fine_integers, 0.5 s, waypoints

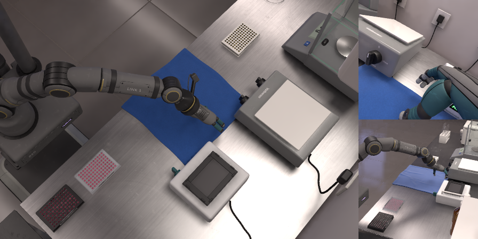R 566 428 954, 5 34 -94, 100 -2 5, 61, tips 13 2 105, 18 76 105, 3 76 105. Camera 862 -77 2295, -26 30 -92, 74 67 1
56585,42841,95407,-20609,-20474,-4119,6119,1288,241,10480,1782,7602,10508,342,7638,10514

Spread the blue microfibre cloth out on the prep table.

57114,42936,91470,-20610,-20470,-4164,6159,1285,208,10488,1774,7655,10587,346,7697,10523
